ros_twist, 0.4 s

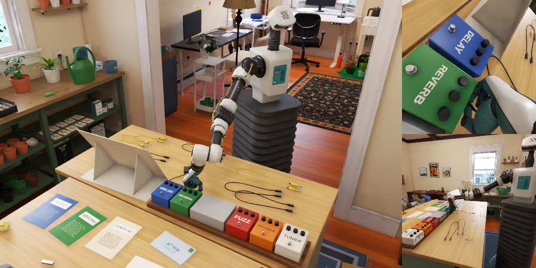R 383 -661 34, 35 24 -91, -78 -47 -42, 1, tips 18 34 106, 18 57 108, 6 43 69, -10 41 62, -21 40 56. Base. Camera 1550 -1188 1051, -79 37 -48, 43 90 0

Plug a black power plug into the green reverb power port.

twist: {linear: {x: -0.002, y: 0.003, z: 0.000}, angular: {x: 0.00, y: 0.00, z: 0.00}}
gripper: {position: 0.000}
thumb: {thumb_x: 0.000, thumb_y: 0.000, thumb_z: 0.000}
index: {index_x: -0.002, index_y: 0.004, index_z: 0.003}
middle: {middle_x: 0.000, middle_y: 0.000, middle_z: 0.000}
ring: {ring_x: 0.000, ring_y: 0.000, ring_z: 0.000}
little: {little_x: 0.000, little_y: 0.000, little_z: 0.000}
cmd_vel: {linear: {x: 0.000, y: 0.000}, angular: {z: 0.000}}
